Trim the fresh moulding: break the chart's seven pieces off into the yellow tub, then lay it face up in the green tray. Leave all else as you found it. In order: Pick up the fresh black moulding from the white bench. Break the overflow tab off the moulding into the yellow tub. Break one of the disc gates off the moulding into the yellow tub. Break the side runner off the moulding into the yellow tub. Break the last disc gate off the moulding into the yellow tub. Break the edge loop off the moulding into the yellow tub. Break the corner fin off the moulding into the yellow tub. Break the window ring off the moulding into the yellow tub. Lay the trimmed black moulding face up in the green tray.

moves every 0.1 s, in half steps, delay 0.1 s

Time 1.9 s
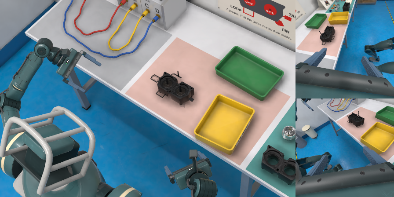C557 R481850410470563572592500539110e480833297 L397855505574561472447526419110e307867488

hold
B501498500
B505494500
B510489500
B515484500
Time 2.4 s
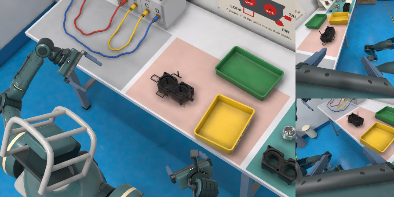C557 R483850410470563572592499539110e481833297 L399855505574561472447527419110e308867488

B519479500
B523474501
B527470501
B530467500
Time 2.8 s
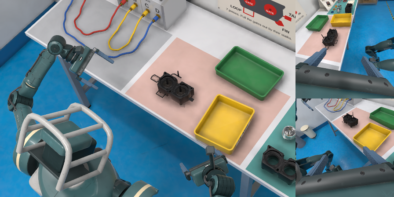C557 R494850412470563572592500539110e493833299 L410855507574561472447526419110e320867490

B531466500
B531465501
B532464501
B532465500
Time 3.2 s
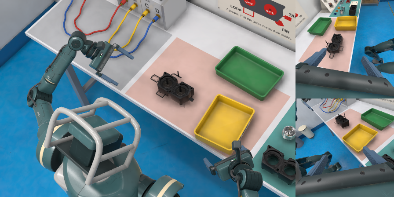C557 R514850415470563572592500539110e513833302 L430855510574561472448526419110e339867493

B530467500
B528469501
B525472501
B522475500
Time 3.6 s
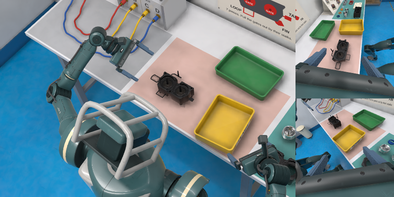C557 R536850419470563572592500539110e533833305 L452855513574561472448526419110e359867496

B518480500
B514485500
B509490500
hold
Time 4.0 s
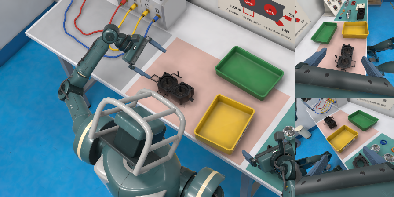C557 R547851420470563572592500539110e545833307 L463855515574561472448526419110e371867498

hold
hold
hold
hold
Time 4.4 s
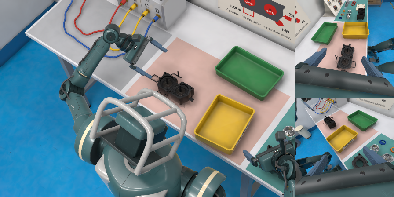C557 R547850420470563572592500539110e547833307 L463855515574561472448526419110e373867498

R490504527500492500460 L499510502498500504482
R482508556498484499460 L495522504494502506500
R479510577496480498460 L496530512494504508500
R475510586498478499463 L492530514494502508500
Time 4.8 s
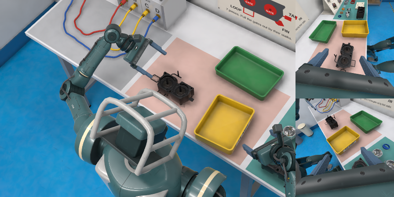C557 R545851426466563569590500545097e554834313 L463857515572563471447524419098e373867498

R475514591499478497500 L491530513494502508500
R475514591499478497500 L490532515493502510500
R470512591498478499500 L489532517493504510500
R468512590498478499500 L489532517494504508500
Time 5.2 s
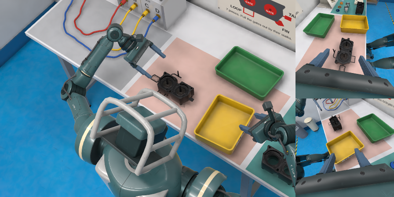C557 R538855448454565560579500561060e572843338 L460865518567566465443515419092e374868498

R467516589497478496500e524522626 L490530515494502508500
R466520586497476496500 L492532511493502510500
R464520581499474497500 L494534508492504511500
R462520575498472499500 L497538505490504510500
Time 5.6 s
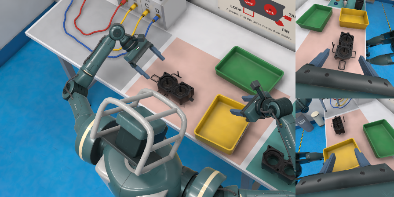C557 R531858467445567549567500574060e578849366 L458872521561568460441506420092e375869498

R467518557499474497500 L501536503494502508500
R475516539499480497500 L504532500497500505500
R488510518 L504518497498500504500
R497504505500498500500
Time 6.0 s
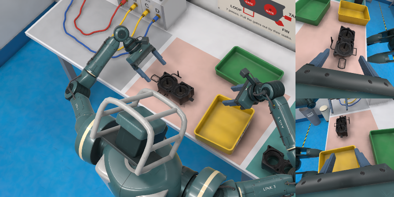C557 R524862478438569538553500585060e576852386 L459880521557569456439499421092e377871498

hold
hold
L519520490
L537540477500502500500
L533538477
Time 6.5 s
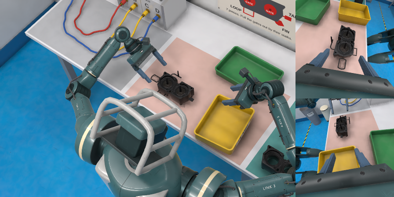C557 R524862478438569538553500585060e576852387 L459880521557569456439499420092e378872498

L520526483
L512514490
L508508493
hold
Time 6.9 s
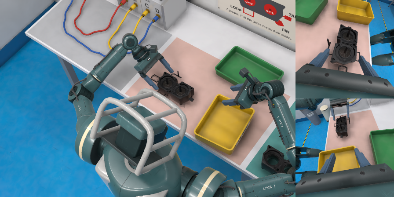C557 R524862478438569538553500585060e576852387 L465888517556569455439499421092e380875497

hold
L500500500500500500460
L500500500500500500460
L500500500500500500460
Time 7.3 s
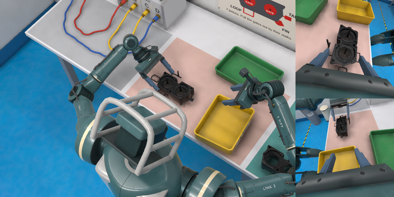C557 R524862478438569538553500585060e576852387 L466888516556569455439499421088e380876497

L500500500500500500460
L499500502500500500490
L499500502500500500490
L500500500500500500490
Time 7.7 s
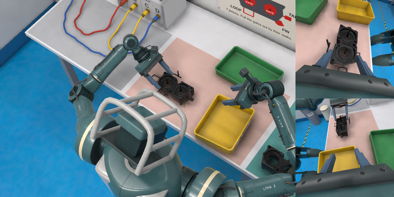C557 R524862478438569538553500585060e576852387 L466888516556569455438499421073e380876497

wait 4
R500500500500500500470 L508474493
L521448486500498500500
R494506503 L541438474500496500500
R487516507 L556446462501492498500
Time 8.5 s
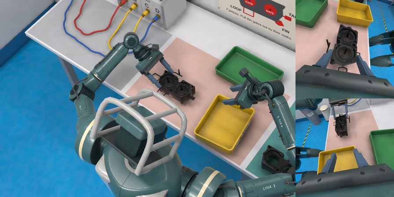C557 R524862478438569538553500585049e576852387 L468883515556570456439499421073e382874499

R481526510 L566460456501490498500
R477530513 L569472455498488499500
R477532513 L562476460498488499500
R481528510 L545482470500490500500
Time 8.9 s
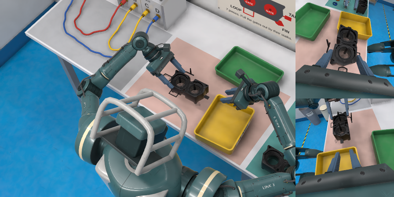C557 R520867481438569538553500585030e575854389 L481874506559570460445499417073e390873502

R490516506 L525488484
hold
L500498500
hold
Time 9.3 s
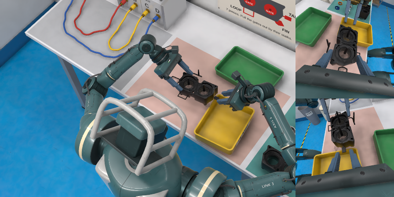C557 R518871482438569538553500585030e574856390 L488871502561570463449499414073e395873503

R498502499
R489508503
R481514506
R480516508
R485514508
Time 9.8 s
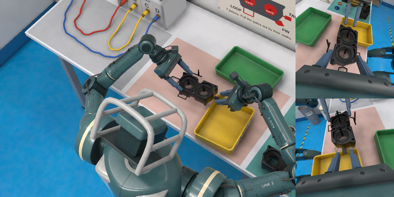C557 R516872483438569538553500585030e574856391 L488871501561570463449499414073e395873503

R488508505
R494504503
hold
hold
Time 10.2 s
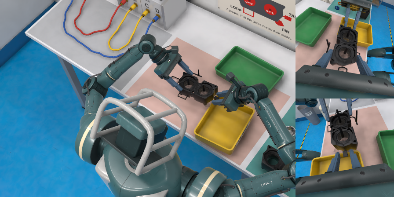C557 R513875484438569538553500585030e573857393 L488871502561570463449499414073e395873503

R500500500500500500470
hold
hold
hold
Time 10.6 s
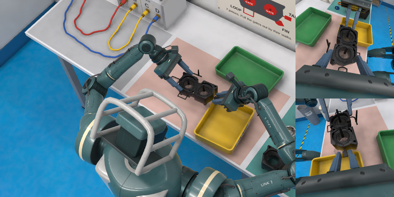C557 R513875484438569538553500585018e573858393 L488871502561570463449499414073e395873503

hold
hold
R501500498
R507500495
R514498491
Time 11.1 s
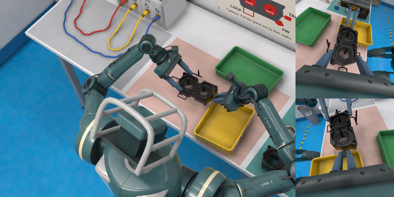C557 R513875484438568538553500585013e573858393 L488871501561570462448499415073e395873503

R518494487
R515488490
R508490493
hold
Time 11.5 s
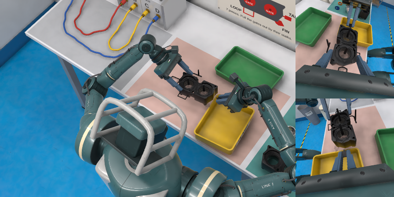C557 R516873482438569538553500585013e574857390 L488871502561570463449499414073e395873503

R500500500
hold
R500504500
R504522497499500497500
R508546493497500494500
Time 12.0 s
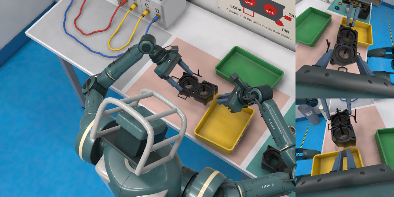C557 R516874482438569538553500585013e574857390 L488871502561570463449499414073e395873503

R509566496497500494500
R507576499497500494500
R503572499496500495500
R502556496497500496500
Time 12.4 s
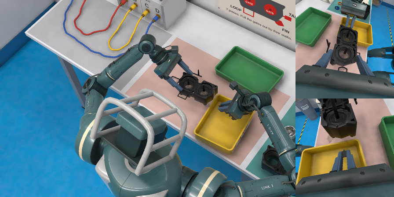C557 R518889481441573536552500585013e574861388 L488871502561570463449499414073e395873503

R502530496
R501508498
R500500500
hold
R500500500500500500514
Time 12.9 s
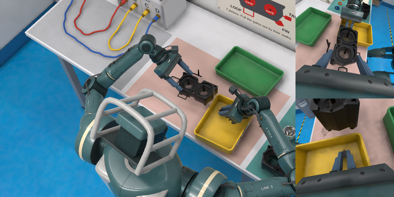C557 R518895480442574536552500585013e573864387 L488871502561570463449499414073e395873503

R500500500500500500508
hold
hold
R502494501
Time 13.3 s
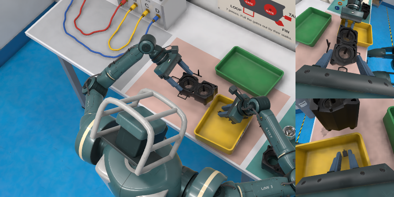C557 R518895480442574535552500585021e573864387 L488871502561570463449499414073e395873503

R504468502500504500500e505482498 L500500500501498498500
R507438504502510501500e509466500 L500500500501496498500
R500416509504520502500 L503500499498492499500
R488404514504530505505 L507498499498490499500
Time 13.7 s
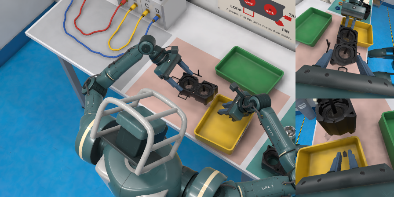C557 R519888481444573538555500583021e574860387 L488871501562570464450500413073e394873502

R475404516504536505500 L505498498500488500500
R466412521506536506500 L504498497500488500500
R464428526506536506497 L505500498500488500500
R468448531503536506500 L505500498500488500500
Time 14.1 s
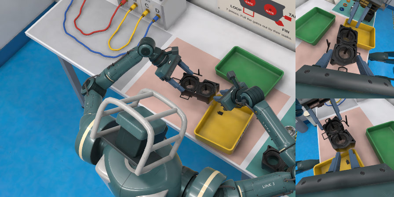C557 R515867485453570554574499567026e575851389 L489871501564570469458499409073e393873502

R473476529504528505500 L503500499500490500500
R479498523503518504500 L503500499498494499500
R489504512501510503500
R495502504
